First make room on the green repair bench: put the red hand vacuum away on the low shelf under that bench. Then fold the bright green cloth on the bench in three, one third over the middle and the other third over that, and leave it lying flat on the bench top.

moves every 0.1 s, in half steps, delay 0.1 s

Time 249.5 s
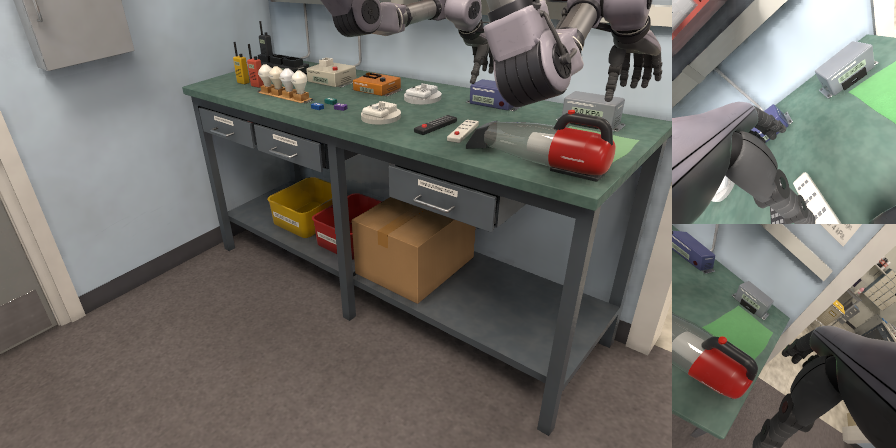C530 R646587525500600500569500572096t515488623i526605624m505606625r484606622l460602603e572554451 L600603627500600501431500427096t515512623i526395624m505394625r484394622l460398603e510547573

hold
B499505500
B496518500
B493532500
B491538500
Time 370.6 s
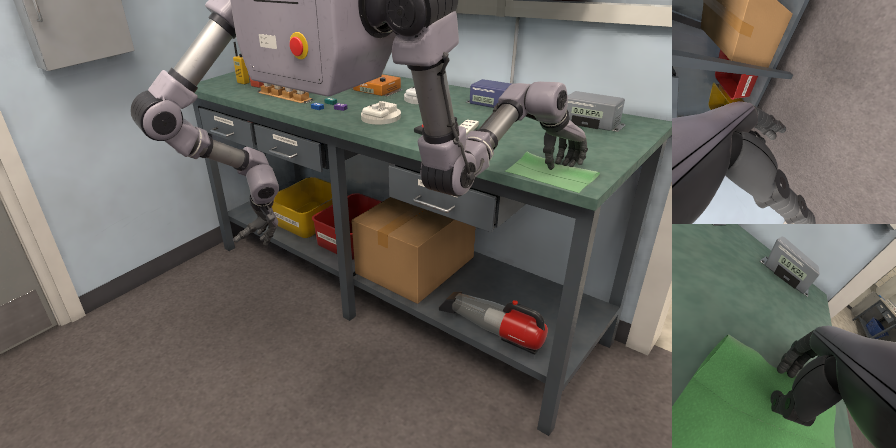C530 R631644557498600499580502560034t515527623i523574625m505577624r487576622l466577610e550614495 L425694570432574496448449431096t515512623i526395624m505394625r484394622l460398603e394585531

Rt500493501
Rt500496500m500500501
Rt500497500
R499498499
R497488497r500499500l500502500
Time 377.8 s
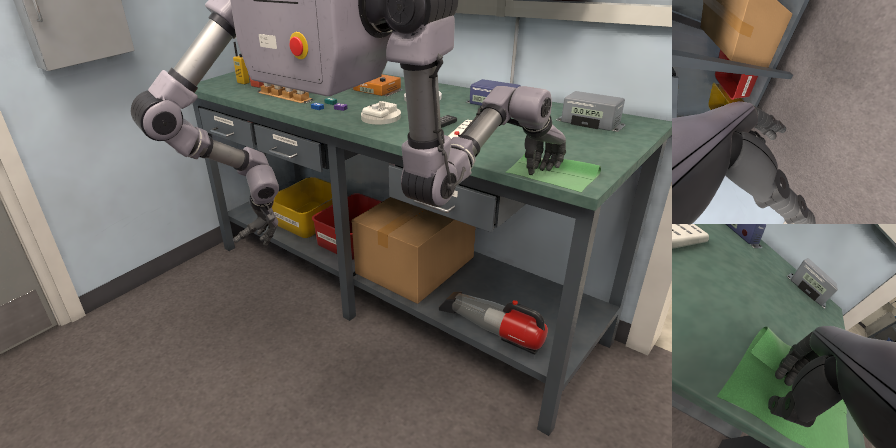C530 R618644554499600500569500572024t515526624i522565625m505565625r488566622l468566610e540616489 L425694570432574496448449431096t515512623i526395624m505394625r484394622l460398603e394585531

R504510504i501507500m500506500
Rm500506500
hold
Rt500503499
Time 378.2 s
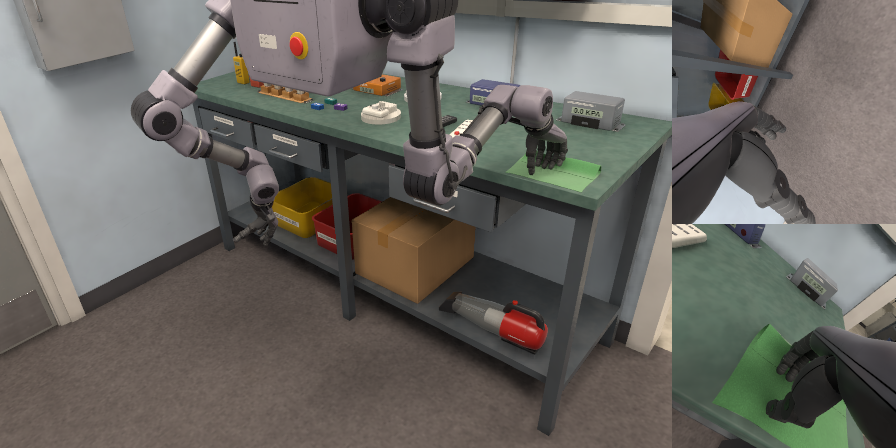C530 R619644555499600500569500572036t515521625i523573625m505572625r487569622l467570610e541616491 L425694570432574496448449431096t515512623i526395624m505394625r484394622l460398603e394585531

Rt500505499i500499500m500499500r500497500l501497500
hold
R499508501494500503500t500504500r500499500l500499500
R500506503485500511500t500501500r500503500l499503500
R501504501481500517500t500497500m500501500r499506500l499506500
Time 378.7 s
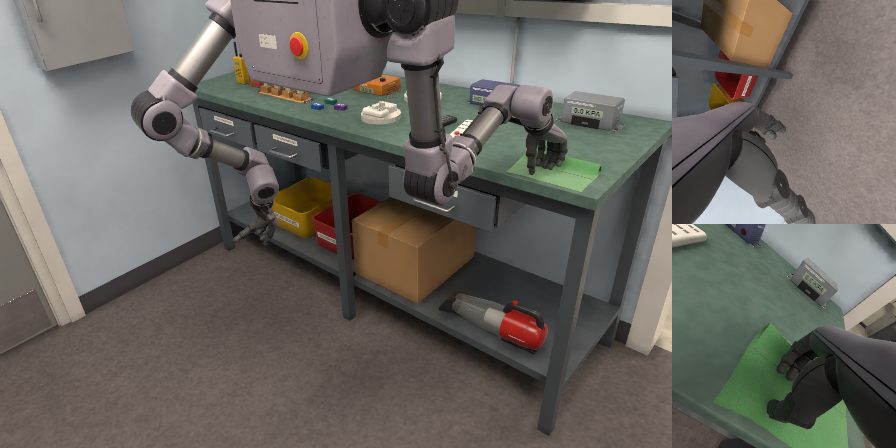C530 R619644555499600499569502572034t515524624i523574625m505572625r487567622l468568610e541616492 L425694569432574496448449431096t515512623i526395624m505394625r484394622l460398603e394585531

R499504499480500520500
R493506493484500515500
R486508488490500509500
R482510483
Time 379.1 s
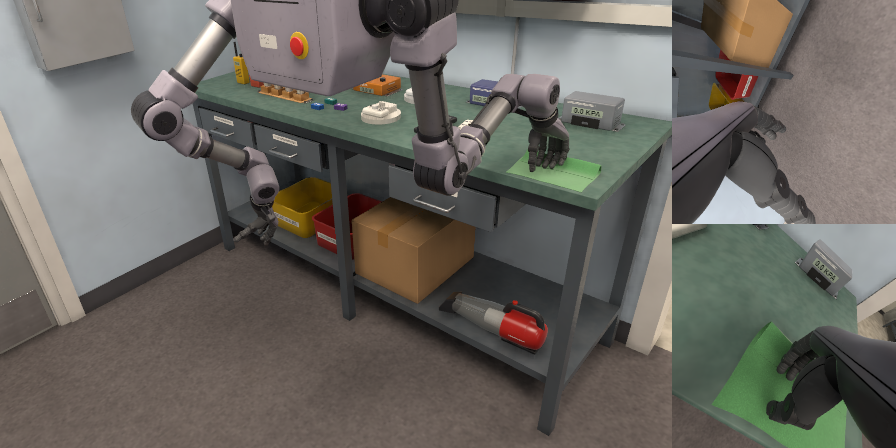C530 R619643555488599488569517571037t515521624i523573625m505573625r487573622l466573610e547615498 L425694570432574497448449431096t515512623i526395624m505394625r484394622l460398603e394585531

R481510482
R480508480
R481508482
R485506486i500500501
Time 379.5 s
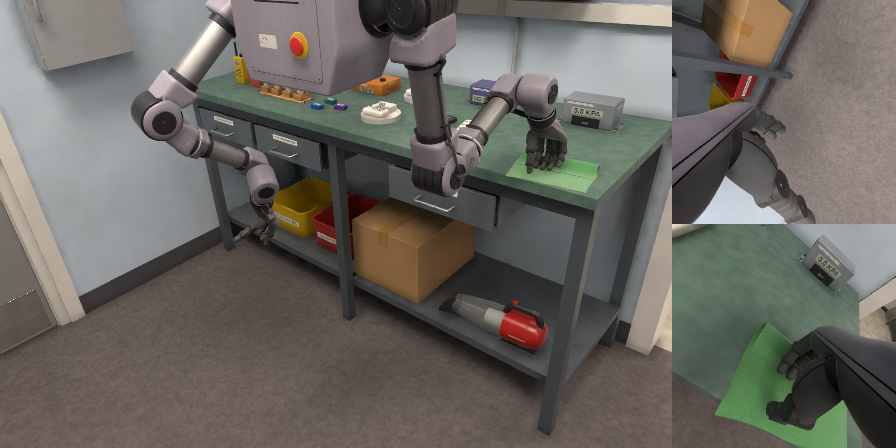C530 R616643553487598487568518571037t515521624i523573625m505573625r487573622l466573610e545615496 L425694570432574496448449431096t515512623i526395624m505394625r484394622l460398603e394585531

R489506491
R492508494
hold
hold
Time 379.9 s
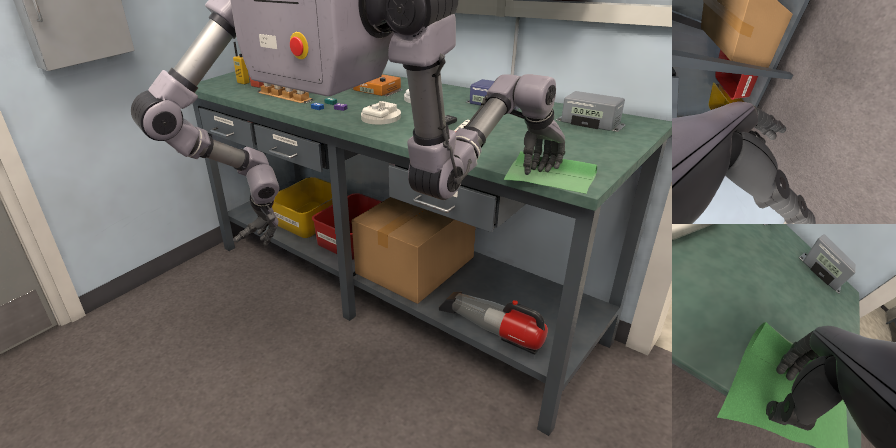C530 R615643551487598487568519571037t515521624i523573626m505573625r487573622l466573610e544616495 L425694570432574497448449431096t515512623i526395624m505394625r484394622l460398603e394585531

hold
R493508495497504503500
R492508494497508503500
R490508495497512503500
R490508495497514503500
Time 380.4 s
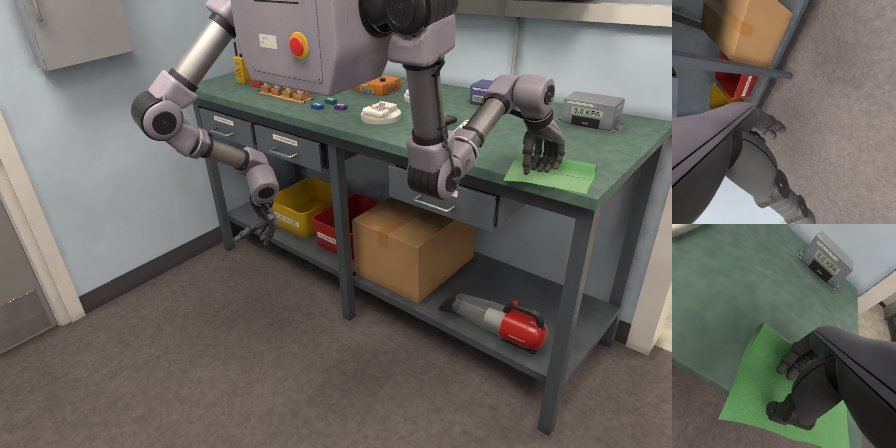C530 R614643551486598487572519567037t515521624i523573626m505573625r487573622l466573610e542616495 L425694570432574497448449431096t515512623i526395624m505394625r484394622l460398603e394585531

R490510495499514501500
R490510492497512500500i500500499
R490508492496510501500
R493508495497506503500
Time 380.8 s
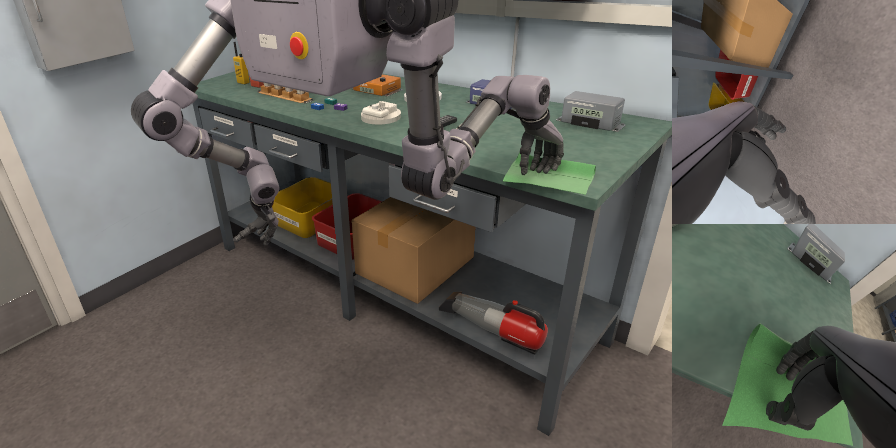C530 R613643550485598488577519561037t515521624i523572625m505573625r487573622l466573610e540616496 L425694570432574497448449431096t515512623i526395624m505394625r484394622l460398603e394585531

hold
R497506497499502501500i500501501
hold
Rm500500501
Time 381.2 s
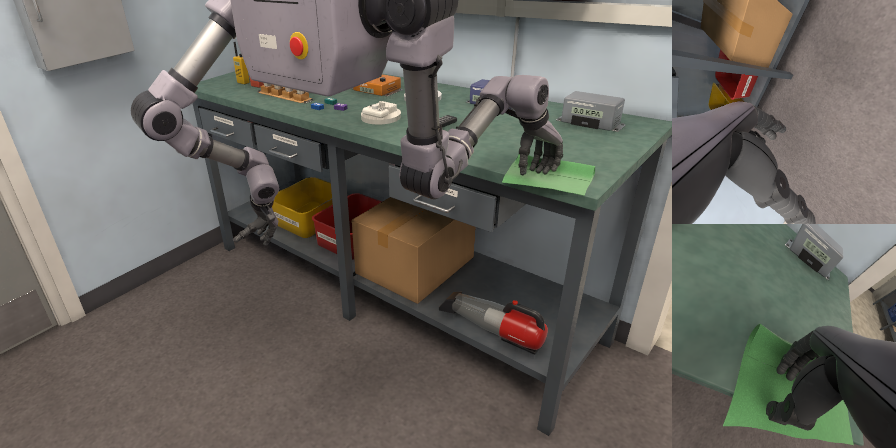C530 R613643550485598488578519559037t515521624i523572625m505573625r487573622l466573610e539616497 L425694570432574496448449431096t515512623i526395624m505394625r484394622l460398603e394585531

R497492497t500498500i500505501m500502500r500503500l499503500
R496474493
R496460487501498499500t500498500m500502500
R498466480510492491500i500500499
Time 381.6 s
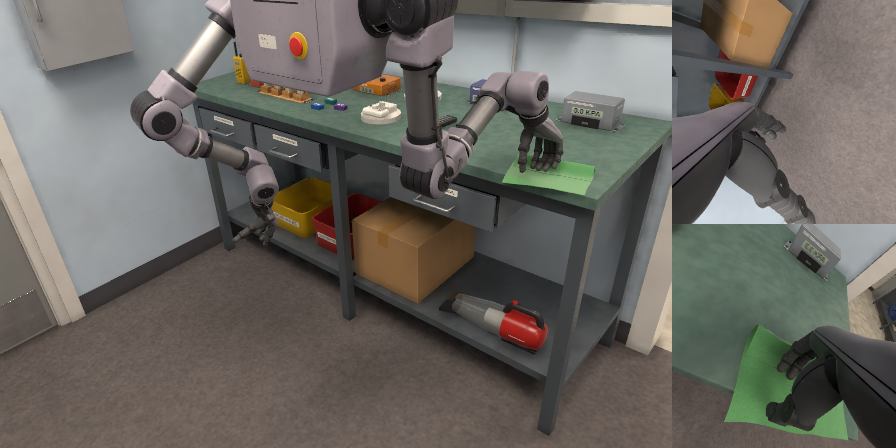C530 R612640549484598488578520559041t515519624i523576626m505575625r487575622l466576610e540616497 L424694570432574496448449431096t515512623i526395624m505394625r484394622l460398603e394585531

R499482472515488484500
R499492463520484480500i500499500
R502494460522482477500
R504496459524482479500
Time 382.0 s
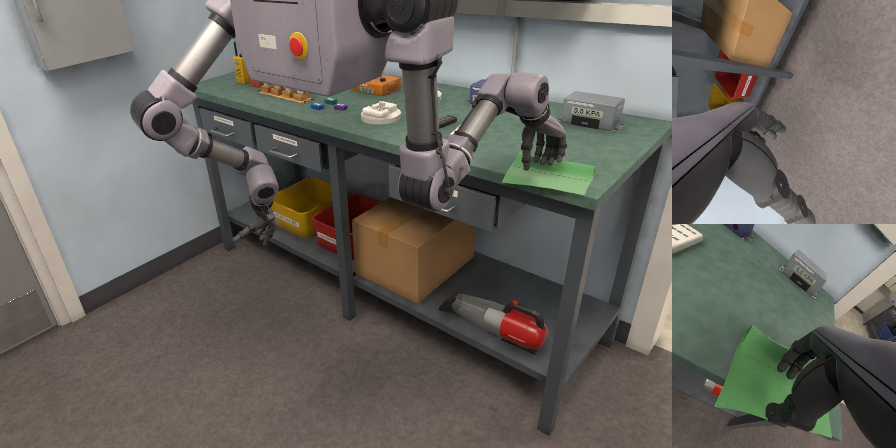C530 R613636544497600498574504568042t515519624i523576625m505575625r487576622l466576610e538617485 L424694570432574496448449431096t515512623i526395624m505394625r484394622l460398603e394585531

R502496458524482479500
R502496460524484479500
R500498465522486480500
R500498470518488484500
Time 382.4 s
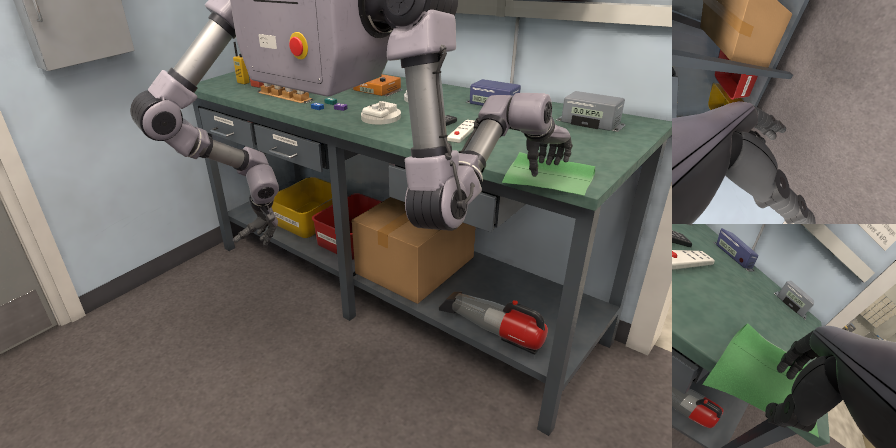C530 R614635536512598515564481575042t515519624i523575626m505575625r487576622l466576610e538613458 L425694570432574496448449431096t515512623i526395624m505394625r484394622l460398603e394585531

R501498480512490489500
R502500490509494495500
hold
hold
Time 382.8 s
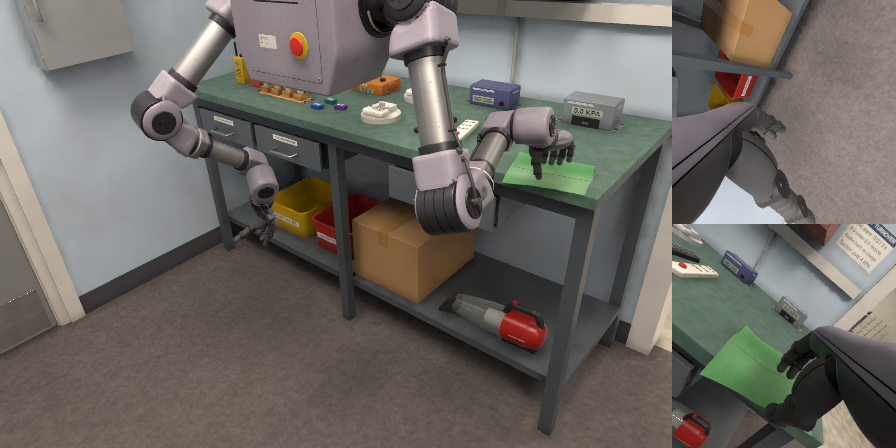C530 R614634533517596523557471577042t515519624i523575626m505575625r487576622l466576610e540605442 L425694570432574496448449431096t515512623i526395624m505394625r484394622l460398603e394585531

hold
R497502497506502495500
R495506494512502489500
R489512488519500485500
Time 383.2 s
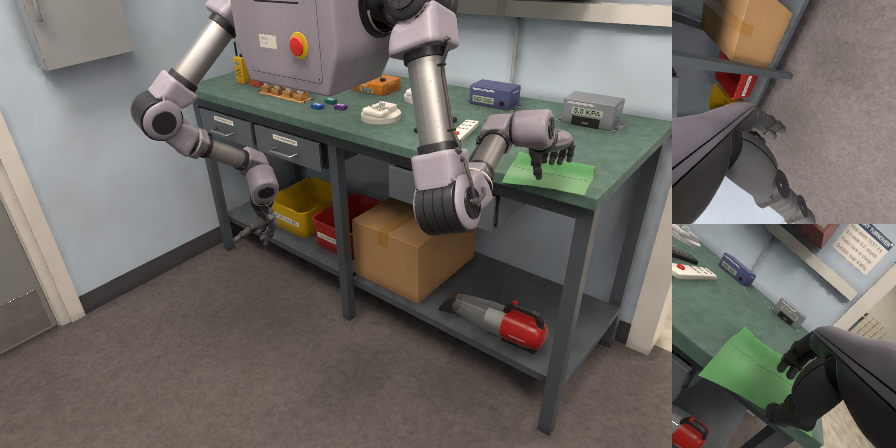C530 R614635533520595526557467575042t515519624i523575626m505575625r487576622l466576610e539605441 L425694570432574497448449431096t515512623i526395624m505394625r484394622l460398603e394585531

R491514487524498484500
R492514485525498483500
R491514487526498482500
R491516487527498479500
